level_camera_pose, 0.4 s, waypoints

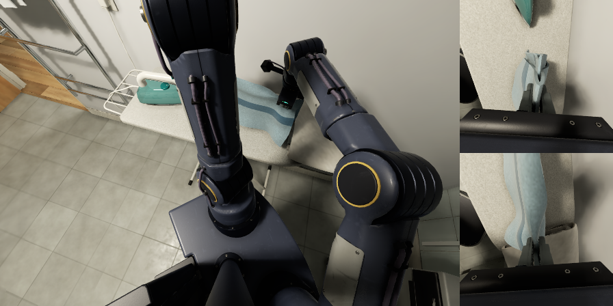R 193 498 439, 11 96 25, 42 -28 87, 9. L -32 503 551, 11 96 25, 42 -27 87, 11. Camera 1583, 0 90 44, 100 0 0
R548625360511596525542472587009 L492626388511596525542473587011

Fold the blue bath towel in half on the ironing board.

R549620359512597523545474585004 L494620389512597522546475585005
